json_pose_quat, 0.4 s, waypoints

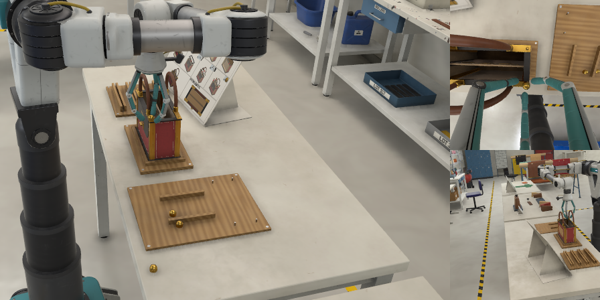R 317 40 159, 0 0 -100, -58 -82 0, 33, tips 0 -23 199, 20 12 199, -20 11 199. Base. Camera -138 -1256 909, 41 75 -53, 90 -43 8
{"arm": {"position": [0.317, 0.040, 0.159], "rotation": [0.002, -0.953, 0.303, -0.001], "gripper": 0.033, "thumb": [0.000, -0.023, 0.199], "index": [0.020, 0.012, 0.199], "middle": [-0.020, 0.011, 0.199]}, "base": [0.000, 0.000, 0.000]}

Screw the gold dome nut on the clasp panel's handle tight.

{"arm": {"position": [0.316, 0.038, 0.157], "rotation": [0.002, -0.934, 0.357, 0.001], "index": [0.020, 0.011, 0.199]}}
